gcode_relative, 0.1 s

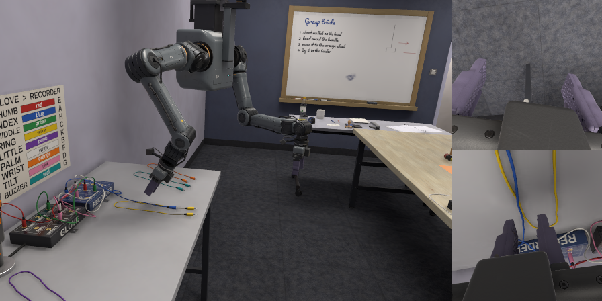R 23 -513 871, -50 -10 -86, 19 -98 0, 26. L 489 49 875, 0 0 -100, 0 -100 0, 94. Base. Camera 804 -1567 1436, -38 88 -29, 91 41 5

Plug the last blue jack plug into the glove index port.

T1 G91 G1 X2.0 Y2.2 Z-6.2 A0.0 B1.5 C-2.7 S26.3
